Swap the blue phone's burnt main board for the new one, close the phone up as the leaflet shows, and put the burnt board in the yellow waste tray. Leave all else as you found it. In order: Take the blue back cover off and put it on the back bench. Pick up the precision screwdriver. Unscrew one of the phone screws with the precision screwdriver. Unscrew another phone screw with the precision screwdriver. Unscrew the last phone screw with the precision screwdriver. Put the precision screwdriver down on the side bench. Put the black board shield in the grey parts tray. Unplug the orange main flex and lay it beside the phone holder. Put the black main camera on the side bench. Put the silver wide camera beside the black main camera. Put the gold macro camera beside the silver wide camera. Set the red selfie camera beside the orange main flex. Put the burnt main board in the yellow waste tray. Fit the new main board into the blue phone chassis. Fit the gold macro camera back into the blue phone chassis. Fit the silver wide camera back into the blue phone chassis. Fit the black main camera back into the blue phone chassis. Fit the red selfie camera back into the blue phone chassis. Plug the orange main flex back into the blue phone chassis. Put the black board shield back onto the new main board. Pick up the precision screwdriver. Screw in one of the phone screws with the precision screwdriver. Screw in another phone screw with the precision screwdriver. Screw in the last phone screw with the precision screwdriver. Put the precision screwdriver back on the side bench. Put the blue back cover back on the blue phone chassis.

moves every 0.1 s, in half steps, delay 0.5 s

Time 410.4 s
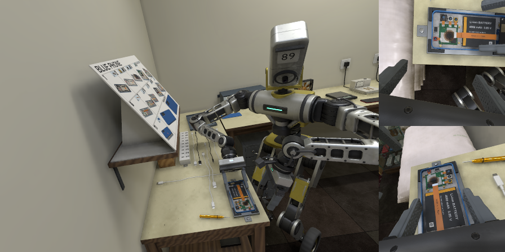C524 R524644395503557418400500497068e492610505 L546638378463593505513500599108e633584348

hold
hold
R500502500
R500504500
R500506500
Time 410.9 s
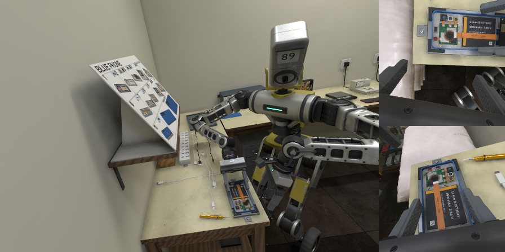C524 R525645395503557418400500497068e492611505 L546638378463593505513500599108e633584348

R500506500
R500508500
R500510500
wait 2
L495498498499508498500
L490496498497518495497
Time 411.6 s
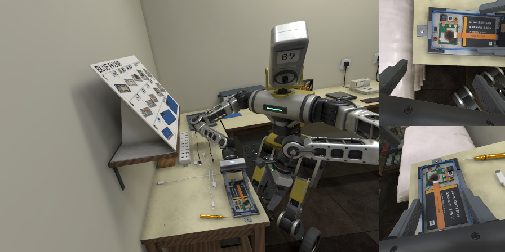C524 R525646395503557418400500497068e492612505 L546638378463593505513500599108e633584348

L486496499495526491507
L481496499495530491490
L481498499495532491489
L484498500495532491486
L484498500494532489500
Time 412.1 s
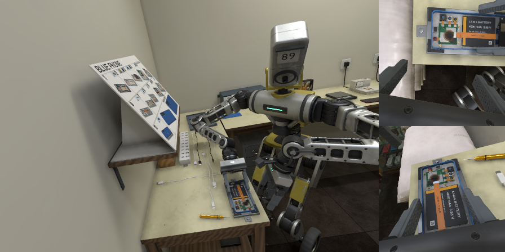C524 R525646395503556418400500496068e492612505 L545638378465593506518501598108e632584348

L482500500494532489489
L483500502495532491500
L486500503495532491488
R498508501 L485500501494532489500
L485500501493532490489
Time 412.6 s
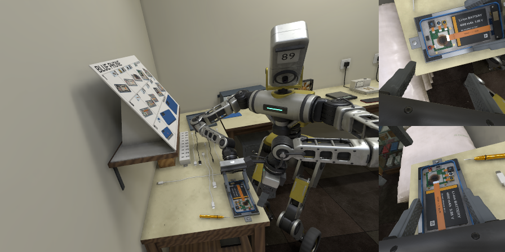C524 R525646395503556418400500496068e492612505 L541637377476596510546502589083e622583349

L483502502494532494500e465490512
L481504503494532497489
L480504506492534498500
L481506508494534497488
L482510512494532497500
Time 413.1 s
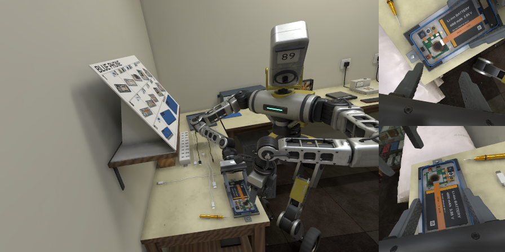C524 R525646395503557418400500497068e492612505 L537637378489599511571500570049e611582352

L482510512492532498490
L484512513492534498500
L486514512495534498500
L489516513495532498500
L492516511494530497500
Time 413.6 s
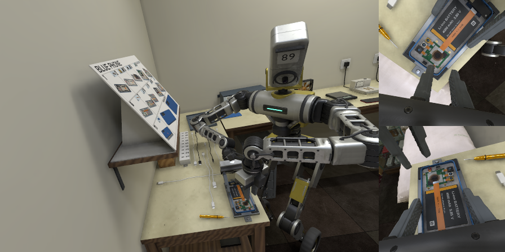C524 R525646395503557418400500497068e492612505 L531638380496600507591501541026e602582355

L496518509495522498500
L498520508498512501500
L499520507e496502502
L500518504
L499510503
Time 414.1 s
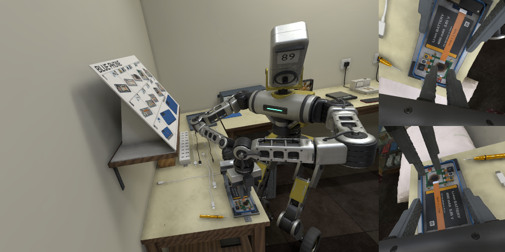C524 R525646395503557418400500497068e492612505 L528642383500600502599500513016e595583358

hold
hold
L499500503506500499500
L499500507516500500500
L500500509523500501500
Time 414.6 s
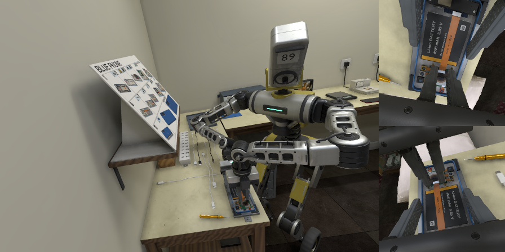C524 R525646395503557418400500496068e492613505 L527646385500600500600500505016e594584359

L500500509528500501500
L499500512530500500500
L499500512530500500500
L500500509526500502500
L500502504521500500500
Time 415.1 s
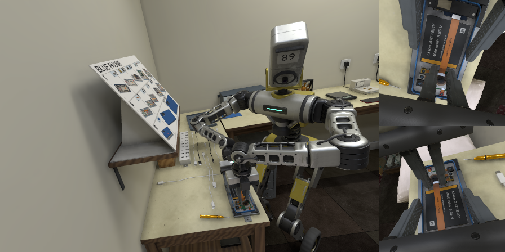C524 R525646395503557418400500496068e492613505 L527647387500600508600500505016e596586358

L499504503512500501500
L498504501
L500504500
hold
hold
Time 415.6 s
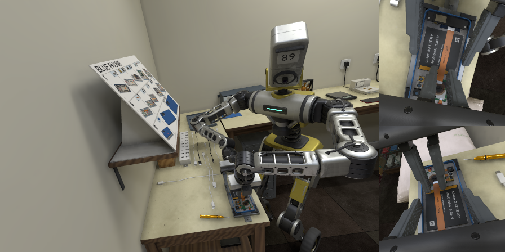C524 R525646395503557418400500496068e492613505 L527646389499594534600500504016e599592356

hold
hold
hold
L500502500
hold
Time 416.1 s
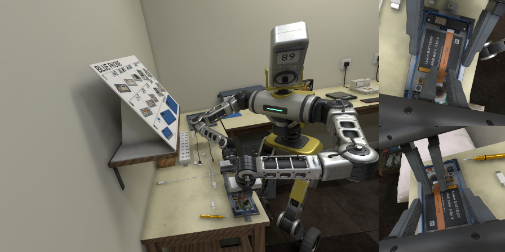C524 R525646395503557418400500496068e492613505 L527647389498593537600500504016e599593356

hold
L499502498
L499502498502500499500
L498502501
L498502501
L500502500
hold
L500504500
hold
L500500500
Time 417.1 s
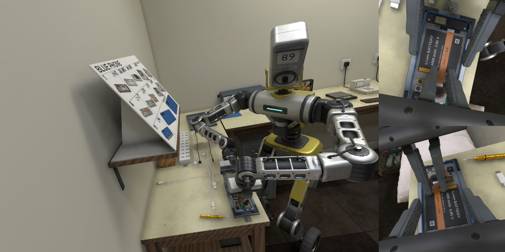C524 R525646395503557418400500497068e492613505 L527648389499593537600500504016e599593356

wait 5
L500500500500500500496
R499510503
L499502498500500500497
hold
R500508500
hold
R500510500
R498510501
